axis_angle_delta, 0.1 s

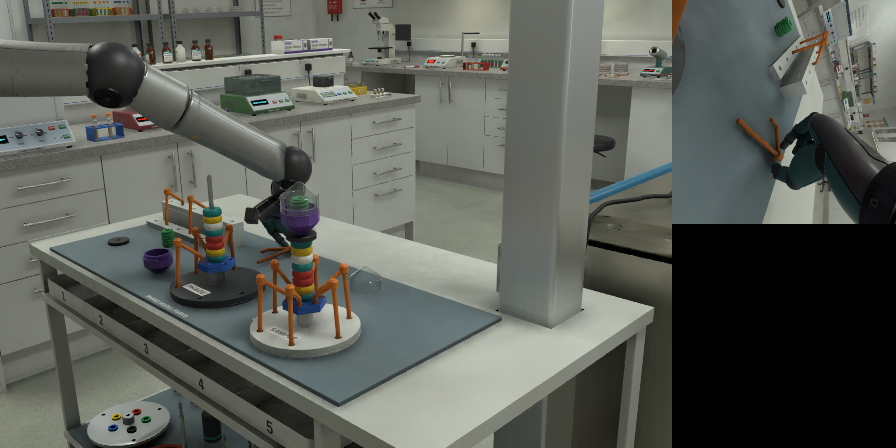R 707 -158 23, 45 0 -89, 0 100 0, 13, tips 15 27 124, 15 66 125, 7 44 74, -10 40 66, -22 39 60. Base. Camera -159 -1251 486, 64 71 -29, 73 -68 -3

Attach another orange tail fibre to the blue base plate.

position: 0.0 0.0 -0.1; gripper: 0.6; thumb: 0.0 0.4 0.0; index: 0.0 -0.5 0.0; middle: -0.1 0.0 0.0; ring: 0.0 0.0 0.0; little: 0.0 0.0 0.0
base: 0.0 0.0 0.0
